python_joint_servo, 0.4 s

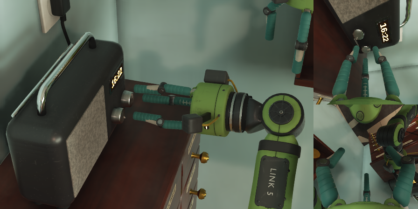R joints 102 38 -48 134 -45 115 -70, 246 -147 1265, 0 0 -100, 0 100 0, 102. L joints 30 -5 -66 119 -48 -90 -35, 480 -75 1173, 99 -5 -10, 11 10 99, 39. Torso joints 826. Camera 259 592 1696, 23 -76 -60, -96 -28 0
right.servo_j([1.788, 0.662, -0.838, 2.334, -0.783, 2.010, -1.216])
right.gripper.move(0.102)
left.servo_j([0.524, -0.088, -1.158, 2.078, -0.838, -1.578, -0.614])
left.gripper.move(0.039)
torso.move(0.826)

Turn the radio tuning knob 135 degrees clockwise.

right.servo_j([1.786, 0.663, -0.838, 2.333, -0.784, 2.011, -1.218])
left.servo_j([0.539, -0.084, -1.133, 2.044, -0.815, -1.545, -0.599])
